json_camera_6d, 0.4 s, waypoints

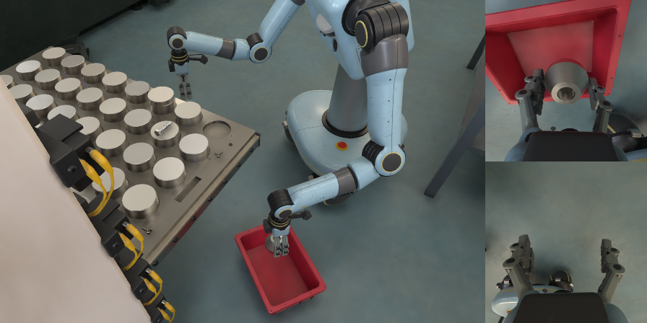R -238 -296 1415, 1 67 74, -22 -72 65, 104. L 114 274 1154, 2 67 74, -23 -72 65, 71. Camera 1204, -1 -67 -74
{"right": {"position": [-0.238, -0.296, 1.415], "rotation": [-0.975, 0.171, -0.144, -0.224, -0.723, 0.654], "gripper": 0.104}, "left": {"position": [0.114, 0.274, 1.154], "rotation": [-0.973, 0.181, -0.143, -0.230, -0.722, 0.653], "gripper": 0.071}}

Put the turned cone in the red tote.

{"right": {"position": [-0.239, -0.295, 1.416], "rotation": [-0.975, 0.171, -0.144, -0.224, -0.722, 0.654], "gripper": 0.104}, "left": {"position": [0.093, 0.331, 1.223], "rotation": [-0.966, 0.195, -0.168, -0.257, -0.714, 0.651], "gripper": 0.061}}
